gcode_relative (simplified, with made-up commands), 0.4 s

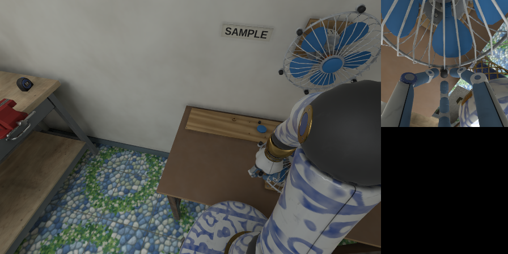R 350 -30 911, 3 -2 -100, -100 2 -3, 24, tips 0 -21 147, 18 10 146, -16 9 146. Base. Camera 14 168 1548, 61 14 -78, 23 -97 0

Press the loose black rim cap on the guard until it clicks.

G91 G1 X1.5 Y-4.9 Z13.8 A0.6 B0.7 C0.0 S26.1
M100 (middle) -1.2 0.5 0.0
